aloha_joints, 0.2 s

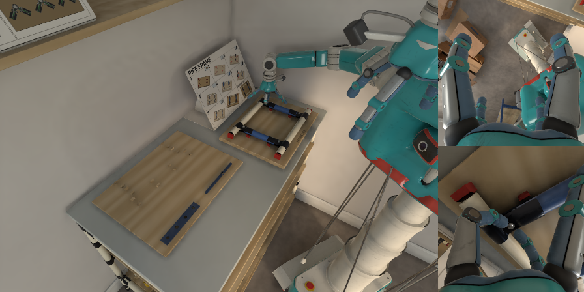R joints -42 58 34 74 74 -80 -89, 44 -747 849, -3 6 -100, 72 69 2, 16, tips 0 -15 111, 95 0 110, 0 15 111, -96 0 108. L joints 132 19 -76 42 -57 115 -31, 417 -18 1390, 0 0 -100, 0 -100 0, 126, tips 0 73 123, 73 0 123, 0 -73 123, -73 0 123. Torso joints 524. Base. Camera 770 129 1616, -33 -64 -70, -89 45 0
[2.303, 0.324, -1.327, 0.725, -0.989, 2.000, -0.534, 1.00, 0.000, 0.073, 0.123, 0.073, 0.000, 0.123, 0.000, -0.073, 0.123, -0.073, 0.000, 0.123, -0.737, 1.017, 0.602, 1.290, 1.296, -1.401, -1.557, 0.13, 0.000, -0.015, 0.111, 0.095, 0.000, 0.110, 0.000, 0.015, 0.111, -0.096, 0.000, 0.108, 0.524, 0.000, 0.000, 0.000]

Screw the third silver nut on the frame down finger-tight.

[2.303, 0.324, -1.327, 0.725, -0.989, 2.000, -0.534, 1.00, 0.000, 0.073, 0.123, 0.073, 0.000, 0.123, 0.000, -0.073, 0.123, -0.073, 0.000, 0.123, -0.732, 1.015, 0.597, 1.281, 1.294, -1.396, -1.566, 0.05, 0.000, -0.010, 0.111, 0.097, 0.000, 0.108, 0.000, 0.010, 0.111, -0.096, 0.000, 0.109, 0.524, 0.000, 0.000, 0.000]
